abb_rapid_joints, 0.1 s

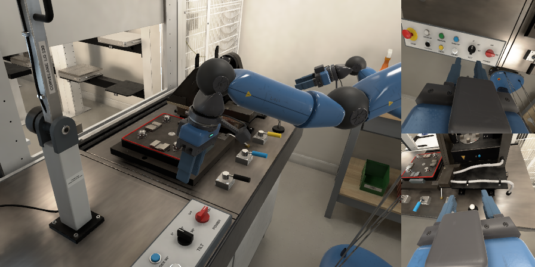R joints -10 -6 134 3 -66 -3, 539 -124 230, 86 20 -47, 22 -97 0, 61. L joints 42 60 52 0 -99 -42, 594 678 249, 17 15 -97, 1 -99 -15, 33. Torso joints 776. Camera 312 1147 653, 42 -77 -49, -87 -49 4
T_ROB_R: MoveAbsJ [-10.0,-6.4,133.8,2.9,-65.5,-2.6], vmax, fine, tool0;
T_ROB_R: g_MoveTo 61.0;
T_ROB_L: MoveAbsJ [42.0,59.6,51.8,-0.1,-98.5,-41.9], vmax, fine, tool0;
T_ROB_L: g_MoveTo 33.4;
Set_torso [776.0];

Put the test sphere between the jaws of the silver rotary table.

T_ROB_R: MoveAbsJ [-9.9,-6.1,134.3,2.9,-66.5,-2.6], vmax, fine, tool0;
T_ROB_L: MoveAbsJ [42.0,59.9,52.2,-0.1,-99.1,-41.9], vmax, fine, tool0;
Set_torso [750.8];
